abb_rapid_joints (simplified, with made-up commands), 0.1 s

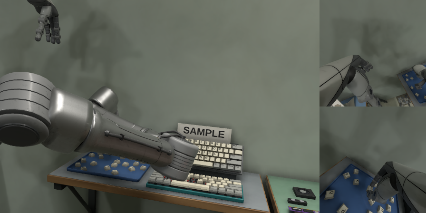R joints 43 55 -42 119 36 -91 71, 652 -281 47, 0 0 -100, 97 -23 0, 4, tips 16 36 134, 17 65 135, 7 47 76, -11 43 68. L joints 120 35 -64 73 -97 99 -116, 584 -67 441, 0 0 -100, -100 0 0, 104, tips 9 10 133, 25 -112 135, 6 -113 135, -11 -113 131. Torso joints 667. Base. Camera -398 -496 407, 98 4 -17, 5 -100 6
T_ROB_R: MoveAbsJ [42.5,55.0,-42.3,118.9,35.6,-91.0,71.1], v10, fine, tool0;
T_ROB_R: g_MoveTo 3.9;
T_ROB_R: Set_thumb [16.1,35.9,134.2];
T_ROB_R: Set_index [16.8,64.7,135.4];
T_ROB_R: Set_middle [7.0,47.3,75.6];
T_ROB_R: Set_ring [-10.8,43.4,67.7];
T_ROB_L: MoveAbsJ [119.8,35.2,-64.2,73.4,-96.6,98.7,-116.4], v10, fine, tool0;
T_ROB_L: g_MoveTo 103.7;
T_ROB_L: Set_thumb [8.8,9.9,133.1];
T_ROB_L: Set_index [24.9,-112.5,134.8];
T_ROB_L: Set_middle [6.5,-112.6,135.3];
T_ROB_L: Set_ring [-11.4,-113.2,131.3];
Set_torso [667.4];
Set_base [0.0,0.0,0.0];

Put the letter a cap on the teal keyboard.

T_ROB_R: MoveAbsJ [40.2,60.0,-39.3,121.5,40.4,-85.3,63.8], v200, fine, tool0;
T_ROB_R: g_MoveTo 1.0;
T_ROB_R: Set_thumb [16.0,37.5,133.5];
T_ROB_R: Set_index [16.8,63.0,134.7];
T_ROB_R: Set_middle [7.0,47.3,75.5];
T_ROB_R: Set_ring [-10.8,43.4,68.3];
Set_base [-0.1,0.1,0.0];
